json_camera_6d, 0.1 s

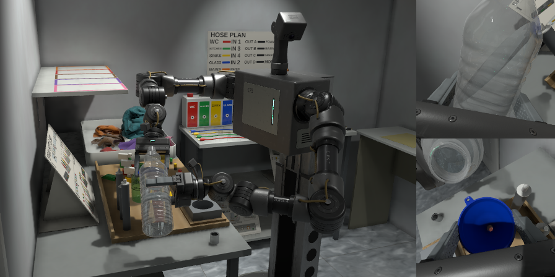R -187 115 1340, 0 92 -39, -100 -1 -2, 83. L -167 154 1173, -98 4 -19, -11 68 72, 79. Base. Camera 695, 2 -96 -29
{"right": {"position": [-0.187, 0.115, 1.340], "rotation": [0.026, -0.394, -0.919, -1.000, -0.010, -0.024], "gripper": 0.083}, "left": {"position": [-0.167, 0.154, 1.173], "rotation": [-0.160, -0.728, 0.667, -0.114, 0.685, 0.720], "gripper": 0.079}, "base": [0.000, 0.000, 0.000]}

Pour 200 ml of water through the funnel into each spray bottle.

{"right": {"position": [-0.186, 0.114, 1.341], "rotation": [0.027, -0.394, -0.919, -1.000, -0.011, -0.024], "gripper": 0.081}, "left": {"position": [-0.167, 0.150, 1.173], "rotation": [-0.163, -0.701, 0.695, -0.110, 0.713, 0.693], "gripper": 0.071}, "base": [0.000, 0.000, 0.000]}
